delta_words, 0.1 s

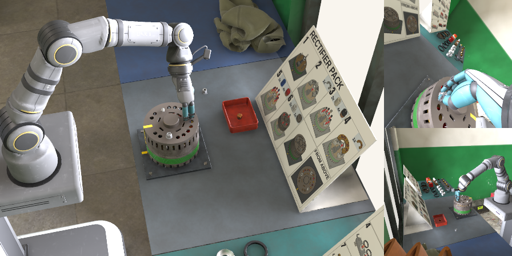R -35 1149 1027, 0 100 0, 9 0 -100, 4, tips 16 31 104, 20 48 105, 4 48 105. Base. Camera 1279, -2 76 65, 100 2 0

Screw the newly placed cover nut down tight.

R right 1 near 2 cw 13 close 4t504519492i497490496m500493496 B500500500
